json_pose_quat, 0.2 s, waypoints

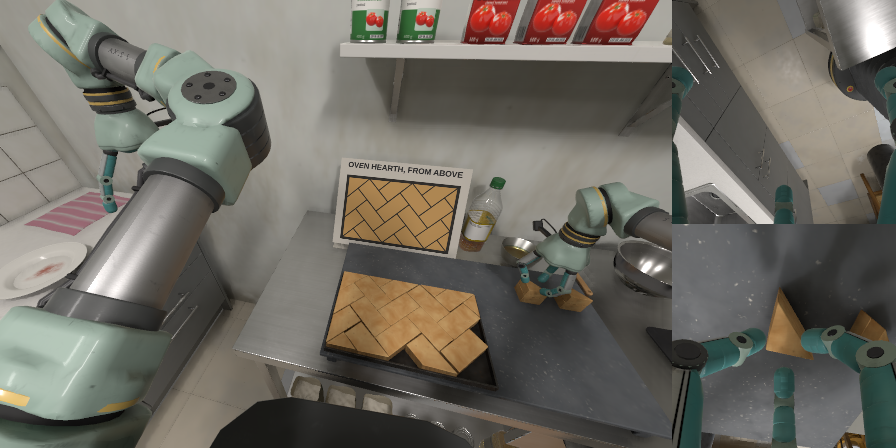R 566 -443 129, 0 0 -100, -33 -94 0, 33, tips 0 -25 146, 21 12 146, -20 12 146. L 485 433 380, 0 0 -100, 0 -100 0, 142, tips 0 82 147, 71 -41 147, -71 -41 147. Base. Camera 113 11 631, 77 11 -63, 14 -99 0
{"right": {"position": [0.566, -0.443, 0.129], "rotation": [0.000, 0.986, -0.169, 0.000], "gripper": 0.033, "thumb": [0.000, -0.025, 0.146], "index": [0.021, 0.012, 0.146], "middle": [-0.020, 0.012, 0.146]}, "left": {"position": [0.485, 0.433, 0.380], "rotation": [0.000, -1.000, 0.000, 0.001], "gripper": 0.142, "thumb": [0.000, 0.082, 0.147], "index": [0.071, -0.041, 0.147], "middle": [-0.071, -0.041, 0.147]}, "base": [0.000, 0.000, 0.000]}

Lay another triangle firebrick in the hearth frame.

{"right": {"position": [0.567, -0.442, 0.129], "rotation": [0.001, 0.986, -0.169, 0.001], "gripper": 0.036, "thumb": [0.000, -0.026, 0.146], "index": [0.022, 0.013, 0.146], "middle": [-0.022, 0.014, 0.146]}, "left": {"position": [0.485, 0.433, 0.379]}}
